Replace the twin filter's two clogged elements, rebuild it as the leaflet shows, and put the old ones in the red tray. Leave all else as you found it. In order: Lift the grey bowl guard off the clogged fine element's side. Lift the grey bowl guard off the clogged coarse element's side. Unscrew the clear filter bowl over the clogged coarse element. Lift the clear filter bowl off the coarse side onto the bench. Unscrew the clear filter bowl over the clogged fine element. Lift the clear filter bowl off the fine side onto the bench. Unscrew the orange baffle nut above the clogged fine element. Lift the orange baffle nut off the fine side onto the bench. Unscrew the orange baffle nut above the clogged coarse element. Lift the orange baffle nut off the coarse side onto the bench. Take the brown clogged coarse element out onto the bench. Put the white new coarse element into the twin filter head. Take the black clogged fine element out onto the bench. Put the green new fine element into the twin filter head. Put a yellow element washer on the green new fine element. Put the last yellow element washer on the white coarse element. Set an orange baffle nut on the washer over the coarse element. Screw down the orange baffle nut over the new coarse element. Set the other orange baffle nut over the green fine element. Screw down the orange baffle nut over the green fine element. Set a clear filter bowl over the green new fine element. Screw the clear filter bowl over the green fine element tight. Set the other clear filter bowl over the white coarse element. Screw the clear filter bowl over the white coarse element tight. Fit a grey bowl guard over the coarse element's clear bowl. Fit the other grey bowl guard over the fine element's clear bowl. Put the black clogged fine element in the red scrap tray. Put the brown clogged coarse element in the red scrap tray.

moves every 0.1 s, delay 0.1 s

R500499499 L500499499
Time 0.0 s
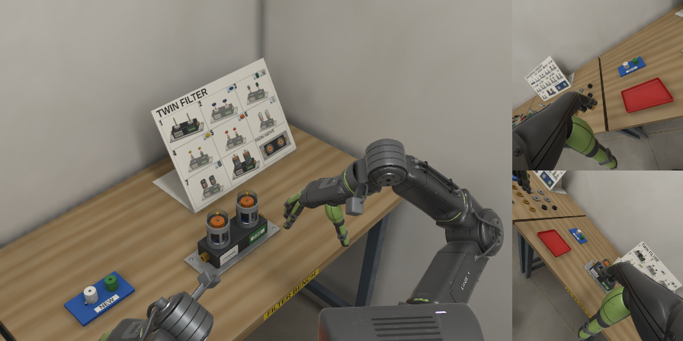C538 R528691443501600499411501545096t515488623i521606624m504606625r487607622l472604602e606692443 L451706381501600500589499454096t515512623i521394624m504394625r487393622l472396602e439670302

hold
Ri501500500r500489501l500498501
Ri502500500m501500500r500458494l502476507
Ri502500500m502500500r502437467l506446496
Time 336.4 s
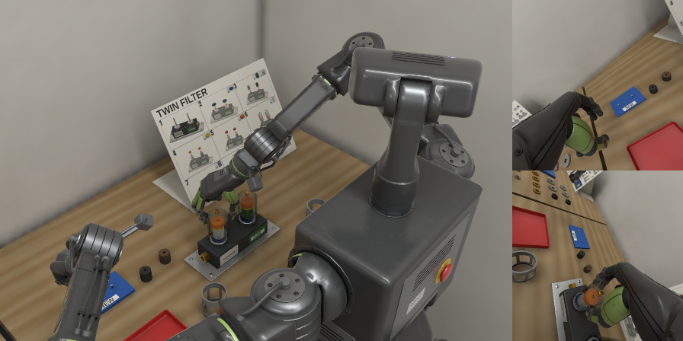C538 R478726491501600500400501500042t515518624i524576625m506575625r491540562l479539556e561641524 L420710425500600500571500430035t515478624i524428625m507428626r490460566l479461560e442662331

R501499499500546500500t502518496i499488498r500500497l500500498
R501499499500552500500t502517497i499489498m499490497l500500498
R501499499500555500500t502516497i499491498m499492497r499501497l500501498e459507481
R501499499500556500500t503515498m500492498l500501498
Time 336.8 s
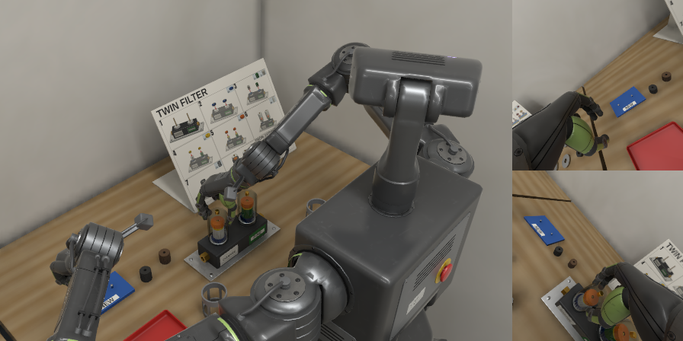C538 R478726490500600499428501570042t514518624i524575625m506574625r490540558l479540553e549646520 L420710425500600500571500430035t515478624i524428625m507428626r490460566l479461560e442662331

R501499499500556500500t503515498i499492499m500493499
R501499499500556500500r500501499l500501499
R500499499500555499500m500493498
R500500500500555499500
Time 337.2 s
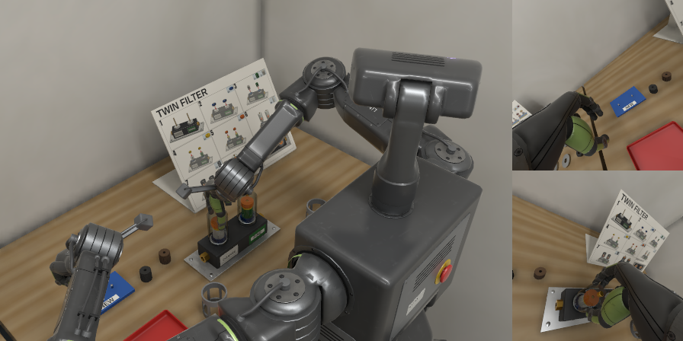C538 R478726490499600500491500600042t514517624i524575626m506575625r490541557l478541552e534652511 L420710425500600500571500430035t515478624i524428625m507428626r490460566l479461560e442662331

R500500500500556499500t504513498i499493499m500494498r500502499l500501499e472508473
R500499500500555500500e477501475
R499499500500555500500e484520483
R500500500500556500500
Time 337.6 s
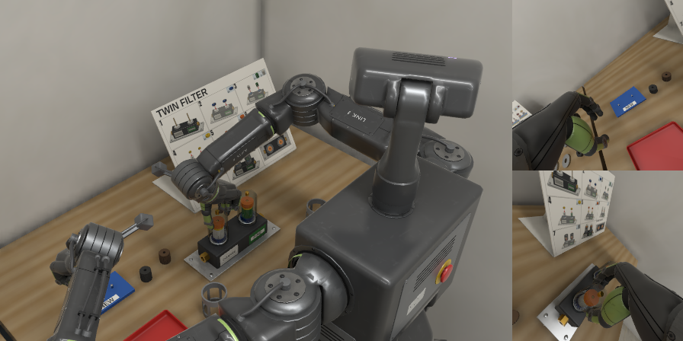C538 R477726490500600500566500575043t514517624i524575626m506575625r490543556l478542551e525657502 L420710425500600500571500430035t515478624i524428625m507428626r490460566l479461560e442662331

R500500501500556500500m500492498
R500500501500555500500t505514498i499491498
R500500501500555501500
R501500502500555501500m499491498e506508507
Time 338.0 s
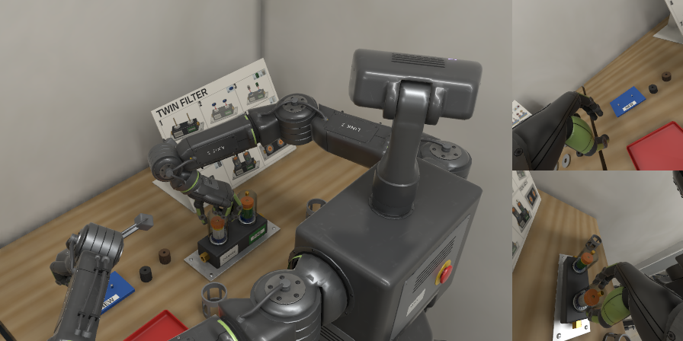C538 R477727490501600500600499504043t514518624i524576626m507576625r490543556l478542551e523665500 L420710425500600500571500430035t515478624i524428625m507428626r490460566l479461560e442662331

R501500502500556501500t504515497i498489498e512501514
R501499502500556501500t503516497
R501499502500556501500m500491498
R501499502499556501500t502516497
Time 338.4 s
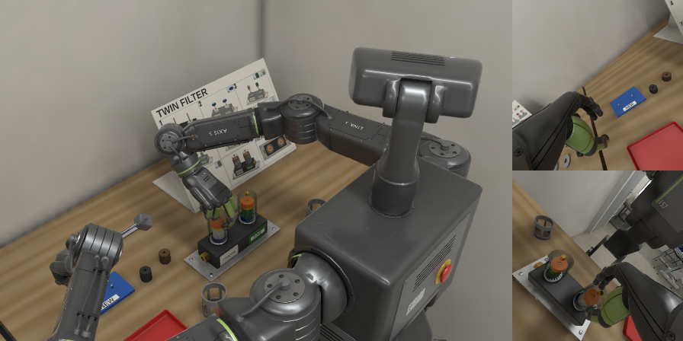C538 R477727490500600501572500430042t516518624i523576625m506575625r490543556l478542551e531666509 L420710425500600500571500430035t515478624i524428625m507428626r490460566l479461560e442661331

R501499502499556501500
R501499502499556500500
R502499502500557500500
R502499501500556501500
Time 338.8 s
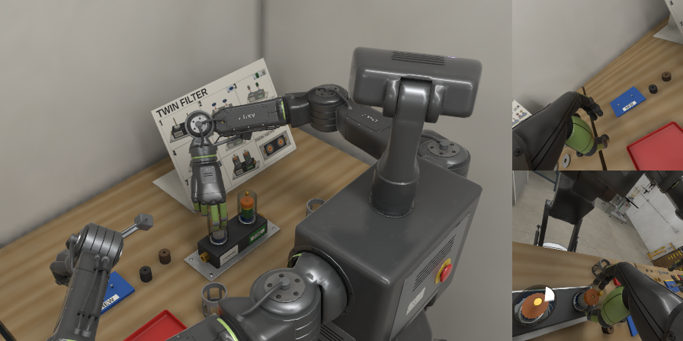C538 R477727490501600500499500400042t516518624i523576625m506575625r490543556l478542551e549667522 L420710425500600500571500430035t515478624i524428625m507428626r490460566l479461560e442661331

R502499501499546502500
R502499500499525501500
hold
hold
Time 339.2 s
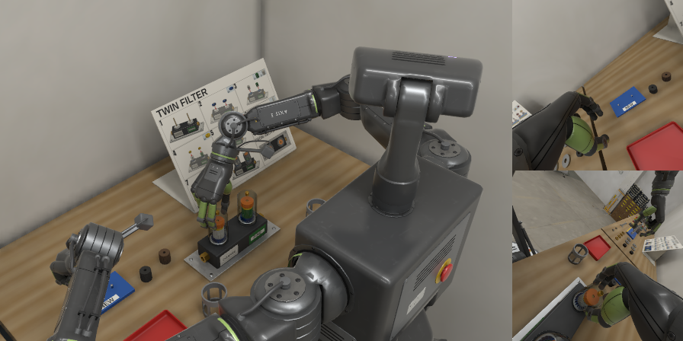C538 R477727490500600500449500414042t515518624i523576625m506575625r490543556l478542551e560664526 L420709425500600500571500430035t515478624i524428625m507428626r490460566l479461560e442661331

hold
R502499501500499501500t501509499i500494499m500495499
R502499501500496501500t500501500i500499500m500499500
R501499501500491500500t500498500i500502500m500502500
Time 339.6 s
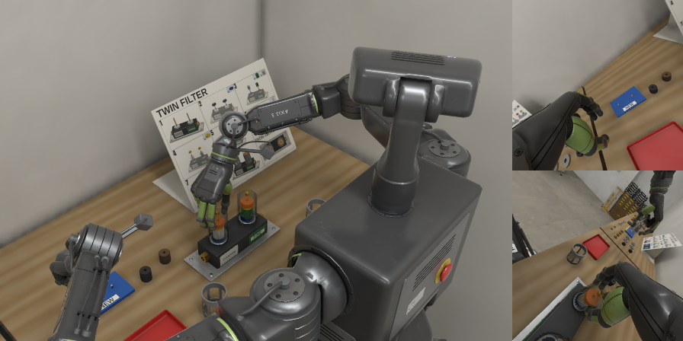C538 R477727490500600500450500413043t516518624i523576625m506575625r490543556l478542551e560665526 L420710425500600500571500430035t515478624i524428625m507428626r490460566l479461560e442661331

R501499500500483500500t499496500i500504500m500504500
R502500500500468500500t499494500i500506500m500507500r500499502l500499501
R502500500500454500500i500505500r500498504l500498504
R501499499500448500500i500502500r500497505l501497504
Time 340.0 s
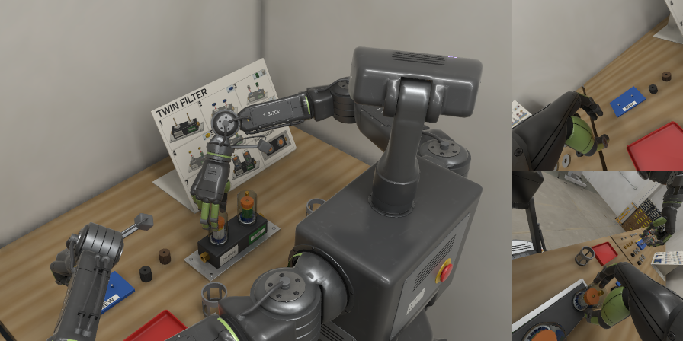C538 R477727491500600500484500401054t515513625i523582625m506581625r490542557l478541551e549667522 L420710425500600500571500430035t515478624i524428625m507428626r490460566l479461560e442661331

R501498499501447500500t500499500r500499506l501499505
R501498499501447500500m501500500
R502499499501447500500r500500504l500500503
R502499500501446500500
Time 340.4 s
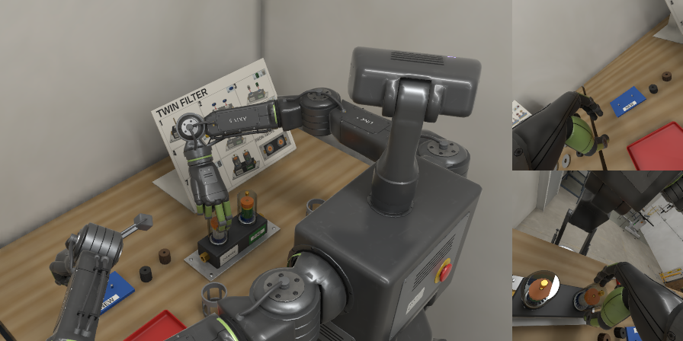C538 R477727491499600500558500419057t515511625i523583625m506583625r490541563l479540557e532667509 L419710425500600500571500430035t515478624i524428625m507428626r490460566l479461560e442661331

R502498500501447500500l500500502
R502498500501447500500r500500501e480488478
R502499500501447500500
R501499500501446500500e493492491
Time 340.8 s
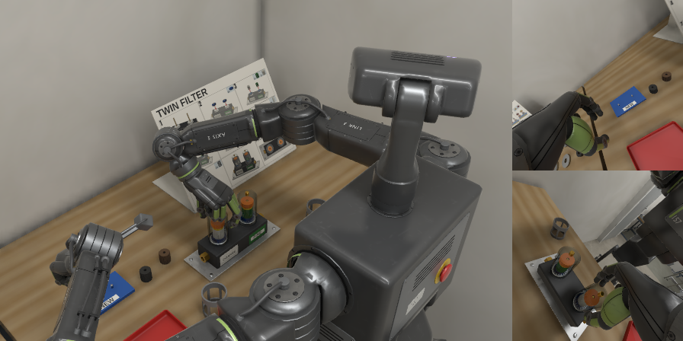C538 R477727490499600499599500483057t515511625i523583625m507583625r490540566l478539559e524662501 L420709425500600500571500430035t515478624i524428625m507428626r490460566l479461560e442661331

R502499500501447500500e499499499 Le500503501
R502498500501447500500
R501499500501448500500
R501499500500448500500
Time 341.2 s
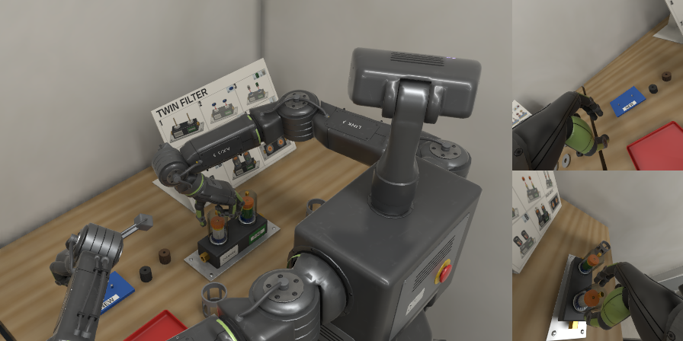C538 R477727490500600500581500559057t515511625i523583625m507583625r490540566l478540559e525659503 L420710425500600500571500430035t515478624i524428625m507428626r490460566l479461560e442662331

R501499500500448500500
R502499500500447500500
R502499500500447500500
R502498500500447500500
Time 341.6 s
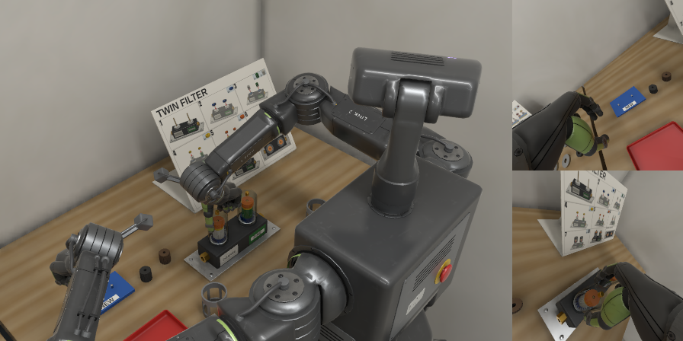C538 R477727491500600500516500599057t515511625i523583625m507583625r490540566l478540559e533651510 L420710425500600500571500430035t515478624i524428625m507428626r490460566l479461560e442662331

R502498500500447500500
R502499500500448500500
R502499500500448501500
R501499500500447501500
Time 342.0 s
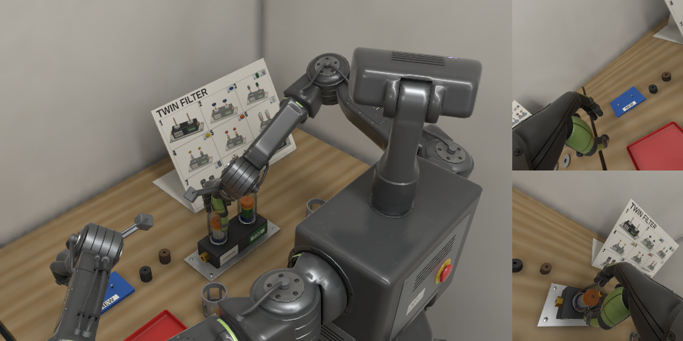C538 R478727490501600500441500581057t515511625i523583625m507583625r490540566l478540559e547646519 L420710425500600500571500430035t515478624i524428625m507428626r490460566l479461560e442662331

R501499500500448500500
R501499501499450500500e532491512
R501499501499453500500
R501498501499468501500
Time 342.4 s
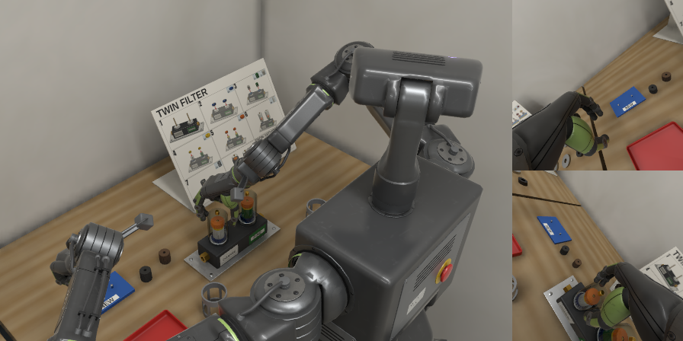C538 R478727490501600500402501517057t515511625i523583625m507583625r490540566l478540559e560642524 L420710425500600500571500430035t515478624i524428625m507428626r490460566l479461560e442662331

R500498501499487501500
hold
hold
Rt500502500i500498500m500497500
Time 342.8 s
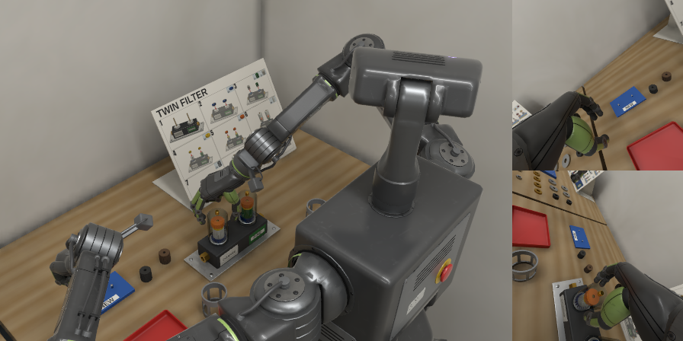C538 R478727490501600500400501497057t515511625i523583625m507583625r490540566l478540559e561641524 L420710425500600500571500430035t515478624i524428625m507428626r490460566l479461560e442662331

Rt500505500i500495500m500495500
Rm500495500
Rt500504500i500495500m500495500
Rt500504500i500495500m500495500
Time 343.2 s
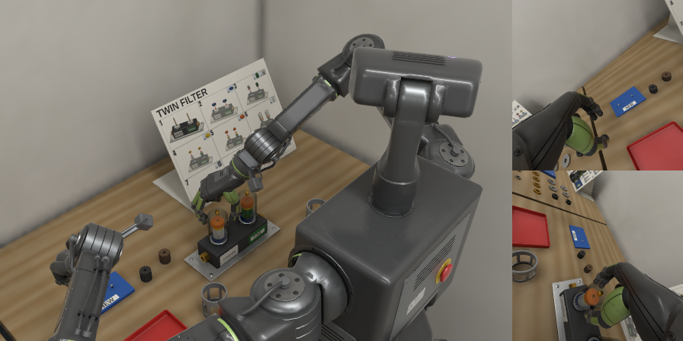C538 R478727491501600500400501498044t515517624i524577626m506576626r490540566l479540559e561641524 L420710425500600500571500430035t515478624i524428625m507428626r490460566l479461560e442662331

Rt500504500i500499500m500499500
Rt500501500i500499500m500499500
R502499500t501509498i500495499m499495498r500500499l501500499
Rt501517497i499491499m499490498r500500497l501500497
Rt501521496i499488498m499488497
Rm500489497r500500497l500500498
R502499500500514500500t502521496i499488498m500488497r500500497l500500498
R502499499500533500500t502519496i499489498m500489497l500501498e489514499
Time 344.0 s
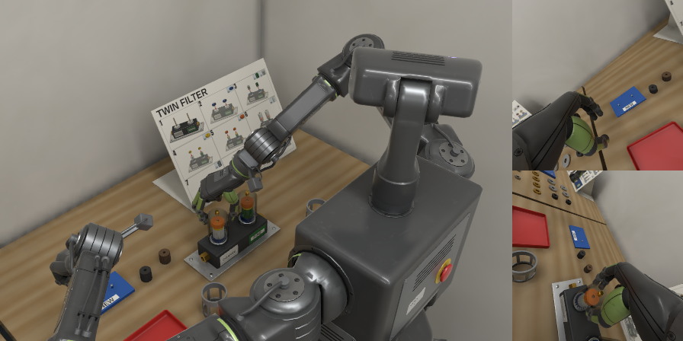C538 R478727491501600500400501505042t515518624i524576625m506575625r490540562l479540556e561642525 L420710425500600500571500430035t515478624i524428625m507428626r490460566l479461560e442662331

R501499499500546500500t502517496m500490497r500500497l501501498
R501499499500552500500t502516497i499490498l500501498
R501499499500555500500i499491499m500491498r500501497l500501498
R501499499501555500500t502516497l500500498e457506477
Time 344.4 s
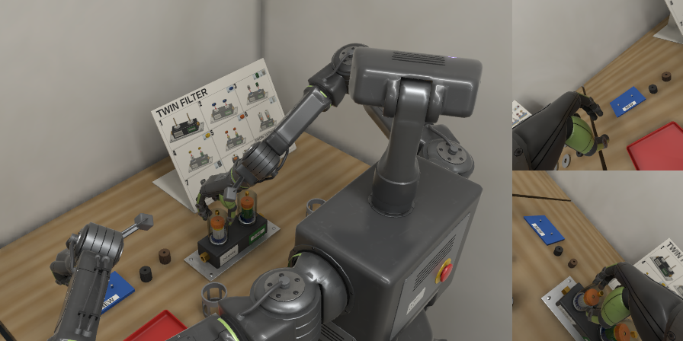C538 R478727490500600499429501570042t514518624i524575625m507575625r490540559l479541553e549647521 L420710425500600500571500430035t515478624i524428625m507428626r490460566l479461560e442662331

R501499499501556500500m500492498l500501498
R501499500500555500500t503515498i499492499r499501498
R501499500500556500500
R501499500500556499500t503514498i499493499r499501499
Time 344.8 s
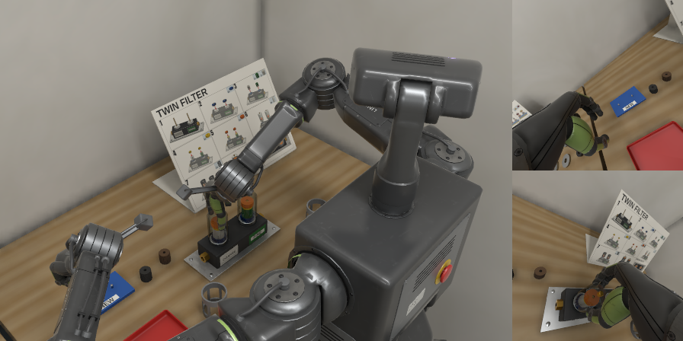C538 R478727490499600500491500600042t514517624i524575626m507575625r490542557l478542551e534652511 L420710425500600500571500430035t515478624i524428625m507428626r490460566l479461560e442662331

R500500499500556499500m499493499r500502499e472509473
R500500499500555499500t504513498i499494499m499494499e478501475
R500499499500555500500e484514482
R500499500500555500500e491532489
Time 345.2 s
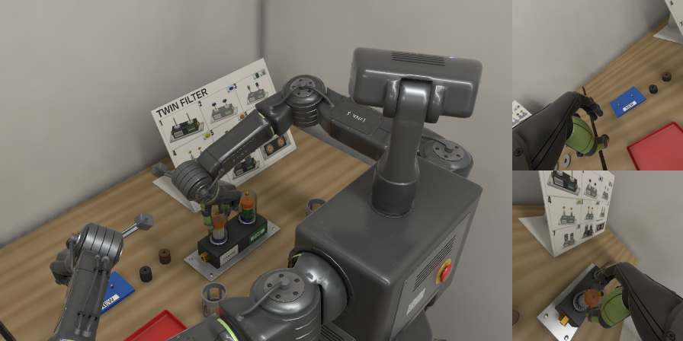C538 R477727490500600500566500575043t514517624i524575626m506575626r490543556l478542551e525657502 L420710425500600500571500430035t515478624i524428625m507428626r490460566l479461560e442662331

R500500501499555500500m500493498
R501500501499555500500e496516494
R501500501500555501500
R500500501500556501500t503514498i499492499m500492498e504503505
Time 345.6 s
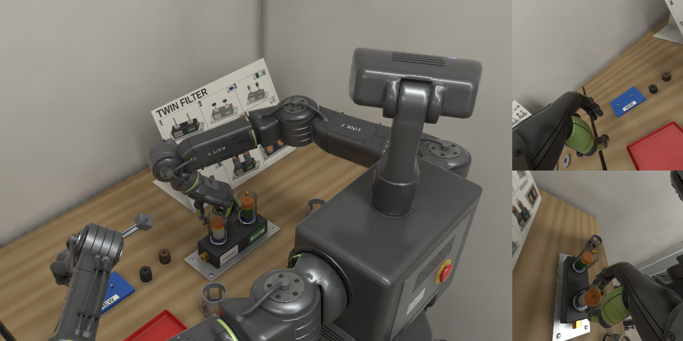C538 R477727490501600500600499504043t515518624i524576626m506575626r490543556l478542551e523665500 L420710425500600500571500430035t515478624i524428625m507428626r490460566l479461560e442662331

R500499501500556501500
R500499501500555501500t502515498i499491499
R501500502499556501500t502514498i499491498
R501500502499556501500
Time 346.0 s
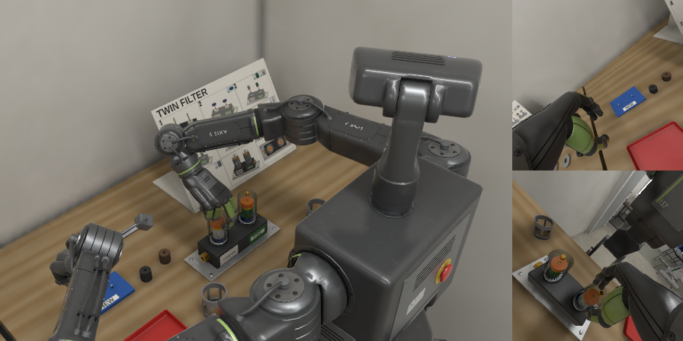C538 R477727490500600500564500424042t515518624i524576626m506575626r490543556l478542551e531667509 L420710425500600500571500430035t515478624i524428625m507428626r490460566l479461560e442662331

R501499501500556500500
R501499501500556500500
R501499501500557501500
R502499501500556502500
